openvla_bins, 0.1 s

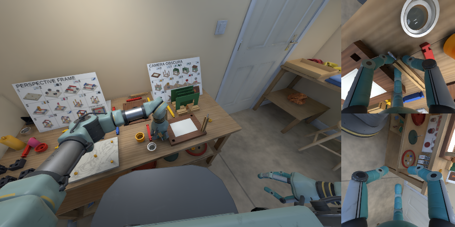R 416 292 495, -47 27 84, 1 -95 31, 49, tips 0 -33 147, 28 16 147, -28 17 147. L -57 134 689, 0 69 72, -95 22 -21, 23, tips 0 20 146, 17 -10 146, -17 -10 146. Base. Head -6 46. Camera 604, 0 -69 -72

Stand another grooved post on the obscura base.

128 128 128 128 128 128 89 128 128 128 128 128 128 128 128 128 128 127 127 128 128 128 14 128 128 128 128 128 128 128 128 128 128 128 128 128 128
